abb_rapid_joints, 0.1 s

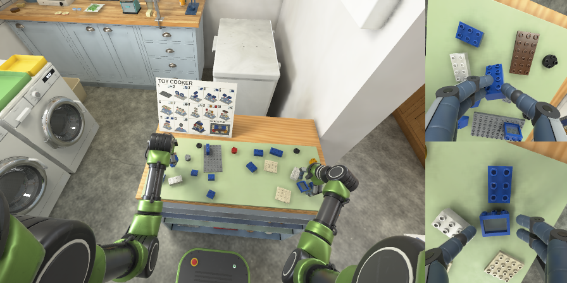R joints 31 1 95 33 -72 123, 481 -393 48, 0 0 -100, -92 -38 0, 59, tips 0 -39 145, 12 38 147, -12 38 147. L joints 0 1 105 -9 -66 -166, 535 237 107, 0 0 -100, 97 23 0, 15, tips 0 16 145, 12 -13 145, -12 -21 148. Torso joints 788. Base. Camera 104 6 902, 56 5 -83, 9 -100 0
T_ROB_R: MoveAbsJ [30.7,0.9,94.9,32.6,-72.0,123.0], vmax, fine, tool0;
T_ROB_R: g_MoveTo 59.4;
T_ROB_R: Set_thumb [0.0,-38.8,145.4];
T_ROB_R: Set_index [11.5,37.5,146.6];
T_ROB_R: Set_middle [-11.5,38.0,146.7];
T_ROB_L: MoveAbsJ [0.1,0.9,104.7,-9.0,-66.4,-166.1], vmax, fine, tool0;
T_ROB_L: g_MoveTo 15.1;
T_ROB_L: Set_thumb [0.0,15.5,144.6];
T_ROB_L: Set_index [11.5,-12.7,145.3];
T_ROB_L: Set_middle [-11.5,-20.6,147.6];
Set_torso [787.5];
Set_base [0.0,0.0,0.0];

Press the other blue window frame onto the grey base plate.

T_ROB_R: MoveAbsJ [30.9,1.0,93.3,33.0,-70.8,122.0], vmax, fine, tool0;
T_ROB_R: g_MoveTo 59.9;
T_ROB_R: Set_thumb [0.0,-39.1,145.4];
T_ROB_R: Set_index [11.5,37.9,146.7];
T_ROB_R: Set_middle [-11.5,37.7,146.6];
T_ROB_L: g_MoveTo 0.5;
T_ROB_L: Set_thumb [0.0,11.6,143.2];
T_ROB_L: Set_index [11.5,-12.9,145.3];
T_ROB_L: Set_middle [-11.5,-13.2,145.1];
